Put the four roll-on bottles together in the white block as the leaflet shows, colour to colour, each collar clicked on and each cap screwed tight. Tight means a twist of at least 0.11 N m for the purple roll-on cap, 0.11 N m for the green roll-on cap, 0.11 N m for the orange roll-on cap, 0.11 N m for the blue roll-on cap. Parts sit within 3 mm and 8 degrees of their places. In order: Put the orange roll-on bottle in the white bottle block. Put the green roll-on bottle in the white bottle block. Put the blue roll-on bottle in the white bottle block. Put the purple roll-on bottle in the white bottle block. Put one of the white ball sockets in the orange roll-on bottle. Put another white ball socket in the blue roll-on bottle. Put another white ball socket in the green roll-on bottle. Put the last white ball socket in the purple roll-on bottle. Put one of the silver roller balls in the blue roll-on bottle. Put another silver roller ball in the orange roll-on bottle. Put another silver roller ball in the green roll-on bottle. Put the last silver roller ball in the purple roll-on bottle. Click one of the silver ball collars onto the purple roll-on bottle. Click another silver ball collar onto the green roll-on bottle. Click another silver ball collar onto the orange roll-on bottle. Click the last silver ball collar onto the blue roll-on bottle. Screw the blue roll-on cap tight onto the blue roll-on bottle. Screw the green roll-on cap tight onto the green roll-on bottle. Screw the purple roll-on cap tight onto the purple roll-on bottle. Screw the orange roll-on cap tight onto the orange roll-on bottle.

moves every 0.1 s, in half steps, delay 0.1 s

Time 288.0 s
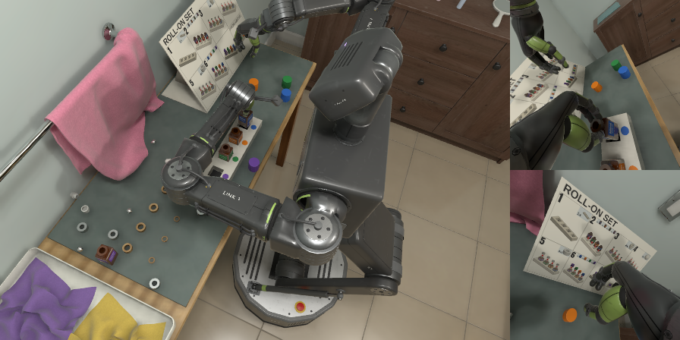C560 R504711485500600499422501563033t515523624i523571625m506571625r490541566l479539560e598659488 L505731438499600504493504400018t514471624i525440624m505436625r490457556l478458551e470681344

L501498496506484502500
L501500496504488501500
L501498496501492502500
Lt502485496m501513494
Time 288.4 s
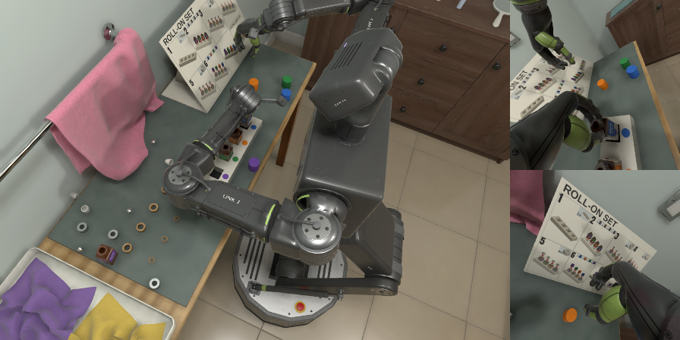C560 R504711485500600499422501563033t515523624i523571625m506571625r490541566l479539560e598660488 L505731438497600507505507400018t514471624i525440624m505436625r490457556l478458551e470685343

hold
hold
hold
L501498496
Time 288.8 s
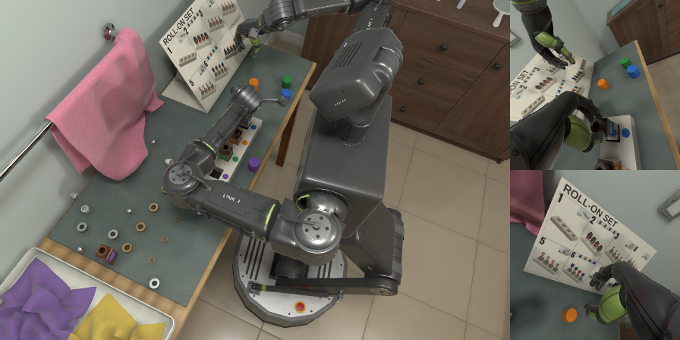C560 R504711485500600499422501563033t515523624i523571625m506571625r490541566l479539560e598660488 L505731438496600507505507400018t515471624i525440624m505437625r490457556l478458551e470685343

L499500496
L499502496
L501506498
L501508498
L501498498
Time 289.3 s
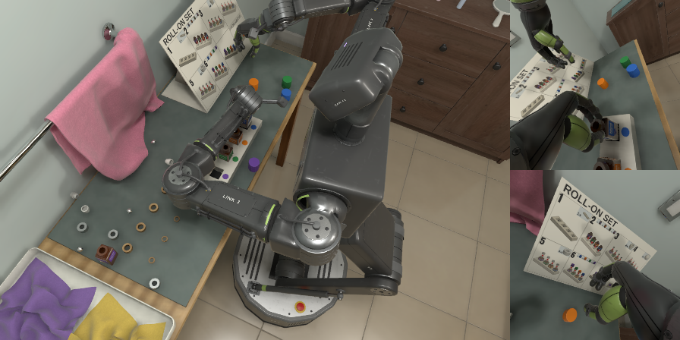C560 R504711485500600499422501563033t515523624i523571625m506571625r490541566l479539560e598660488 L505732438496600507505507400018t515471624i525440624m505437625r490457556l478458551e470685343

hold
hold
hold
hold
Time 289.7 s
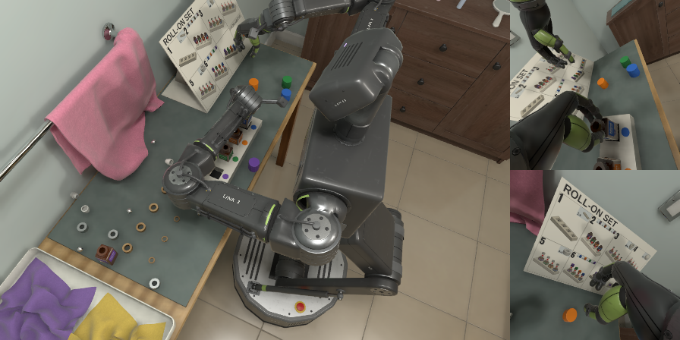C560 R504711485500600499422501563033t515523624i523571625m506571625r490541566l479539560e598660488 L505732438496600507505507400018t515471624i525440624m505437624r490457556l478458551e470685343

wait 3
L501500498
Lt502483495
hold
L501502498
L501500498
L502498499
hold
L501496498
L499494496
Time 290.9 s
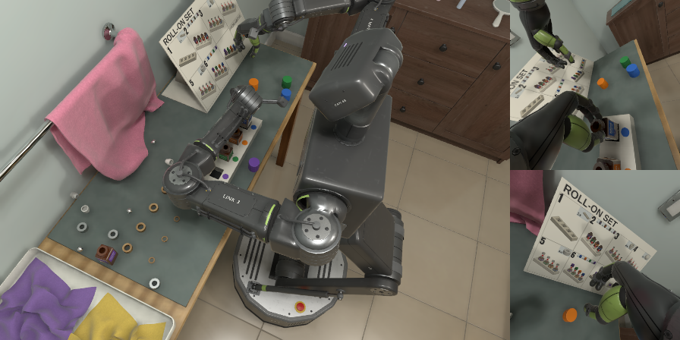C560 R504711485500600499422501563033t515523624i523571625m506571625r490541566l479539560e598660488 L505732438496600507505507400018t515471624i525440624m505437624r490457556l478458551e470685343

hold
L501498496
L501502496
hold
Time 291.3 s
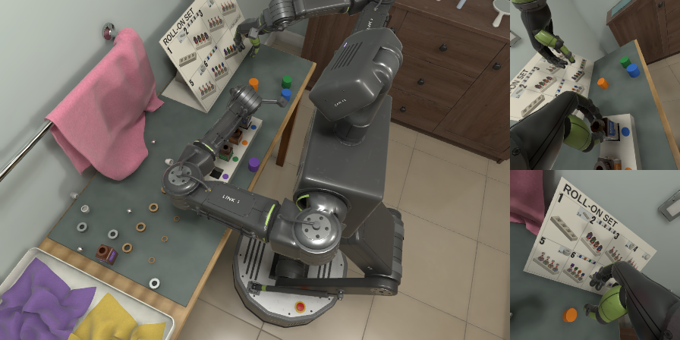C560 R504711485500600499422501563033t515523624i523571625m506571625r490541566l479539560e598660488 L505731438496600507505507400018t515471624i525440624m505437624r490457556l478458551e470685343

L502502499
L501502498
hold
L500500500
L499498502
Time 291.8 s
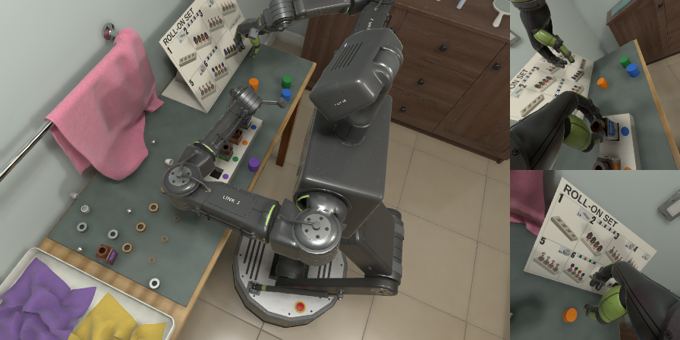C560 R504711485500600499422500563033t515523624i523571625m506571625r490541566l479539560e598660488 L505732438496600507505507400018t515471624i525440624m505437624r490457556l478458551e470686343

L498498499
L498496499
L502494501
L504496501
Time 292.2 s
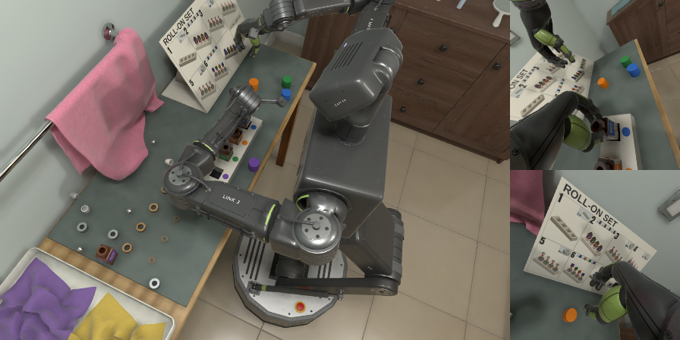C560 R504711485500600499422501563033t515523624i523571625m506571625r490541566l479539560e598660488 L505732438496600507505507400018t516471624i525440624m505437624r490457556l478458551e470685343

L502500499
hold
L501502498
L501502496
hold
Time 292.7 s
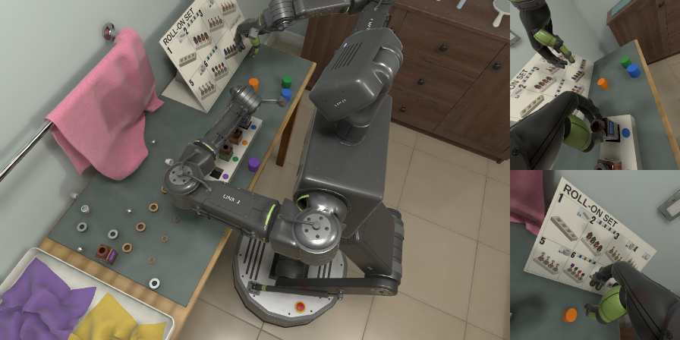C560 R504711485500600499422500563033t515523624i523571625m506571625r490541566l479539560e598660488 L505732438496600507505507400018t516471624i525440624m505437624r490457556l478458551e470686343

hold
L502498499
L503498497t500483495
L503498497
L503496495
L503496495
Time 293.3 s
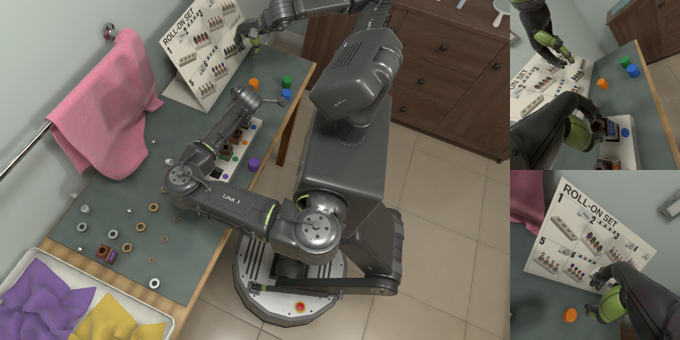C560 R504711485500600499422501563033t515523624i523571625m506571625r490541566l479539560e598660488 L505732438496600507505507400018t515471624i525440624m505437624r490457556l478458551e470686343

hold
L501500498
L501502498
L501502498
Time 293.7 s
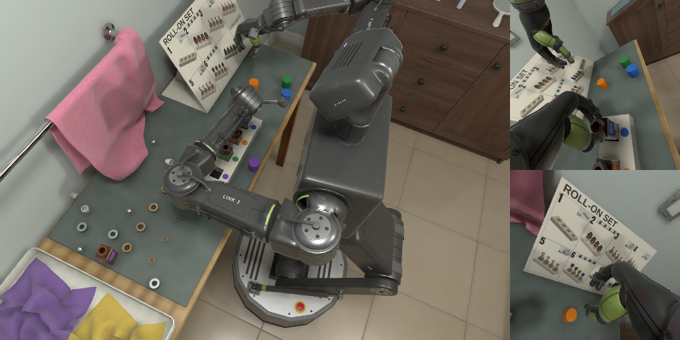C560 R504711485500600499422501563033t515523624i523571625m506571625r490541566l479539560e598660488 L506732438496600507505507400018t515471624i525440624m505437624r490457556l478458551e470686343

L502502499
hold
L501498496
hold
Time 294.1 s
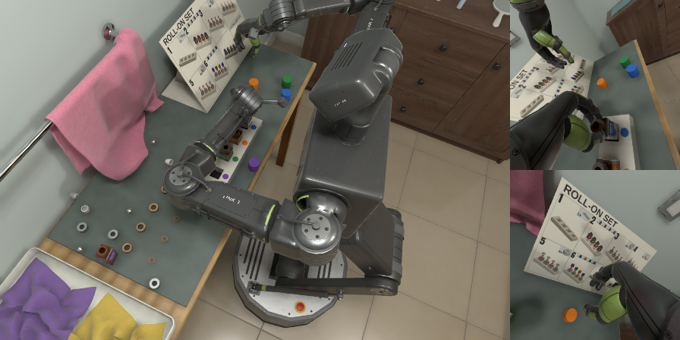C560 R504711485500600499422500563033t515523624i523571625m506571625r490541566l479539560e598660488 L506732438496600507505507400018t515471624i525440624m505437624r490457556l478458551e470686343

L501500498
hold
L502500499
L502502499
L501502496
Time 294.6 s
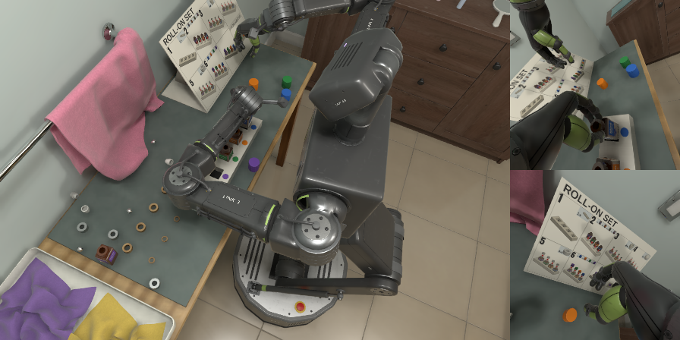C560 R504711485500600499422501563033t515523624i523571625m506571625r490541566l479539560e598659488 L506732438496600507505507400018t515471624i525440624m505437624r490457556l478458551e470686343

L499498496
L501498498
hold
L501500498
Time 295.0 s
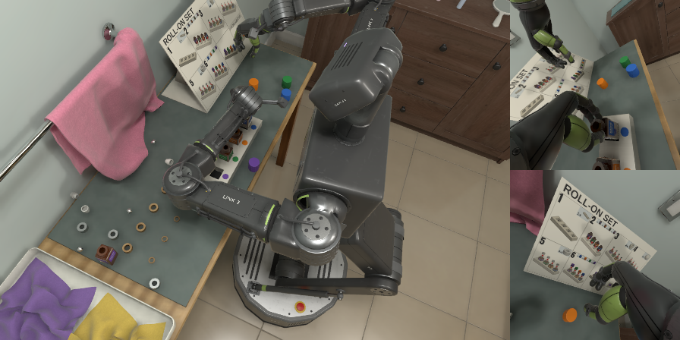C560 R504711485500600499422501563033t515523624i523571625m506571625r490541566l479539560e598660488 L505732438496600507505507400018t515471624i525440624m505437624r490457556l478458551e470686343

L501502498
hold
L499500496
L499498496
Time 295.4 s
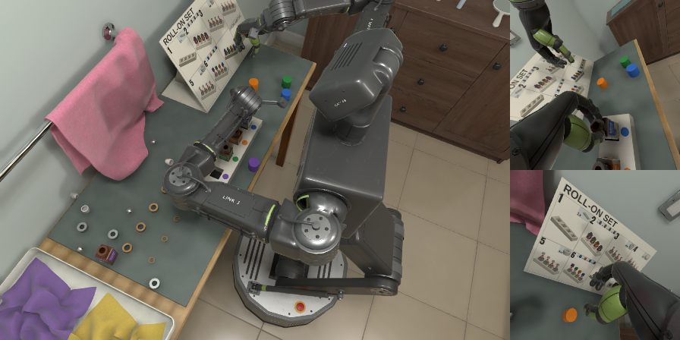C560 R504711485500600499422500563033t515523624i523571625m506571625r490541566l479539560e598660488 L505732438496600507505507400018t515471624i525440624m505437624r490457556l478458551e470686343

L501498498
hold
L502500499
L501502498
hold
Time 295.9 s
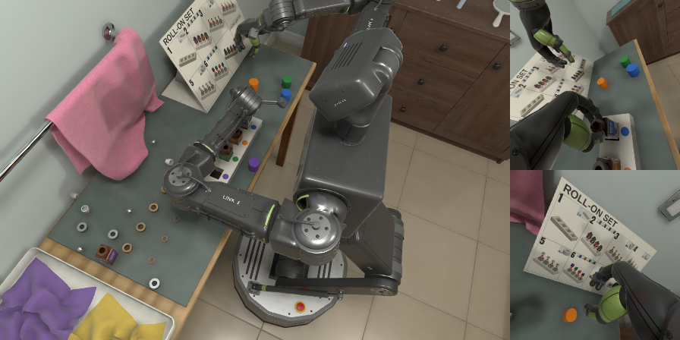C560 R504711485500600499422501563033t515523624i523571625m506571625r490541566l479539560e598660488 L505732438496600507505507400018t515471624i525440624m505437624r490457556l478458551e470686343

L501502496
L499498498
hold
L501498498
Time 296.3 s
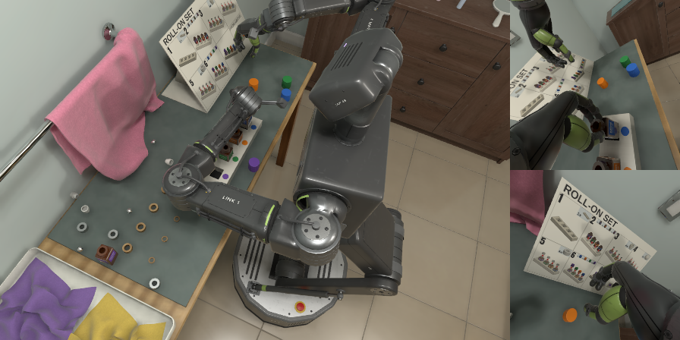C560 R504711485500600499422501563033t515523624i523571625m506571625r490541566l479539560e598660488 L505732438496600507505507400018t515471624i525440624m505437624r490457556l478458551e470686342

L502500499
hold
L501502498
hold
L500498500
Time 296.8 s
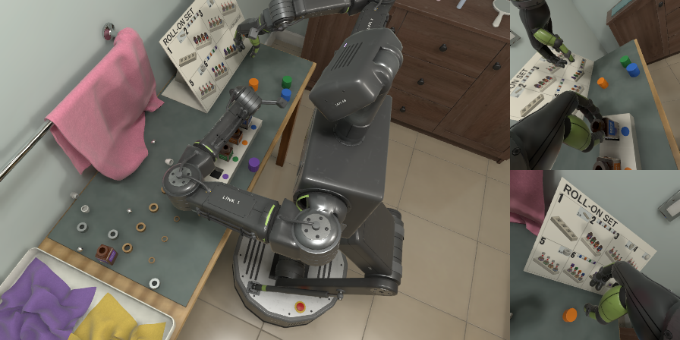C560 R504711485500600499422500563033t515523624i523571625m506571625r490541566l479539560e598660488 L505732438496600507505507400018t515471624i525440624m505437624r490457556l478458551e470686343

hold
L501500498
hold
hold
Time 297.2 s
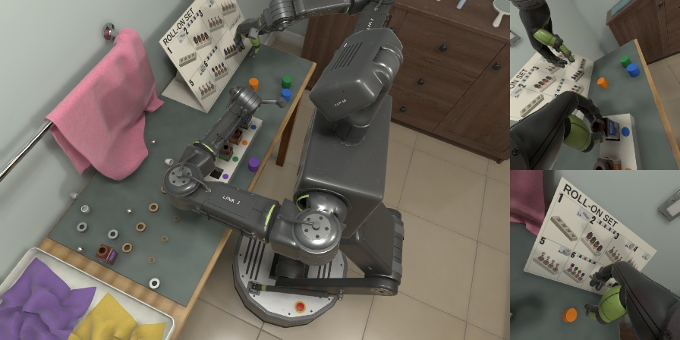C560 R504711485500600499422501563033t515523624i523571625m506571625r490541566l479539560e598660488 L505732438496600507505507400018t515471624i525440624m505437624r490457556l478458551e470686343

L501502498t502483494i498505499
hold
L499498502
L500498500
L501500498
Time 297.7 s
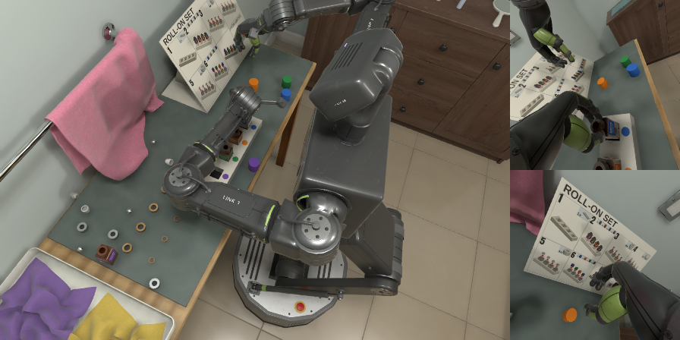C560 R504711485500600499422500563033t515523624i523571625m506571625r490541566l479539560e598660488 L505732438496600507505507400018t515471624i524440625m505437624r490457556l478458551e470686343

hold
L501502498
hold
L500500500
L502498501
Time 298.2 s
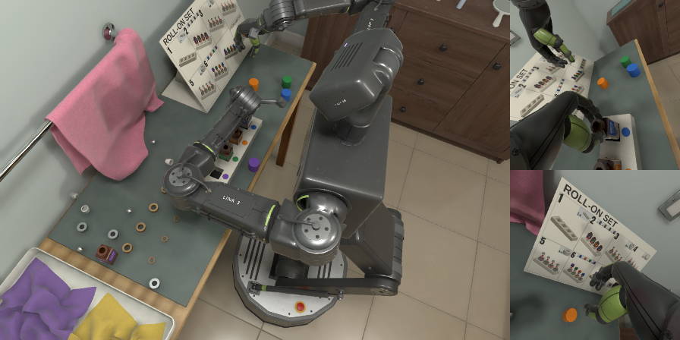C560 R504711485500600499422500563033t515523624i523571625m506571625r490541566l479539560e598659488 L505732438496600507505507400018t515471624i524440625m505437624r490457556l478458551e470686343

L502498499
hold
hold
L501502498
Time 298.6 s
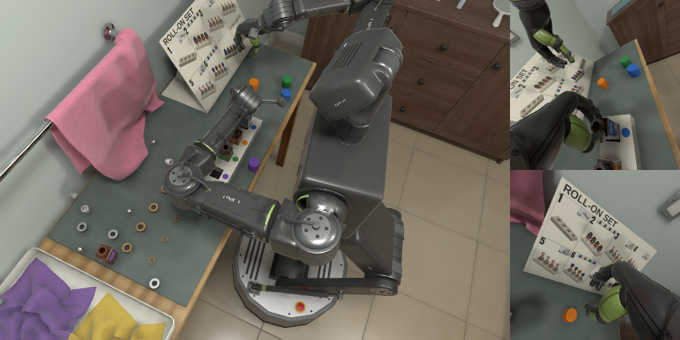C560 R504711485500600499422501563033t515523624i523571625m506571625r490541566l479539560e598660488 L505732438496600507505507400018t515471624i524440625m505437624r490457556l478458551e470686343

hold
L504500499
L506498500
L504498501
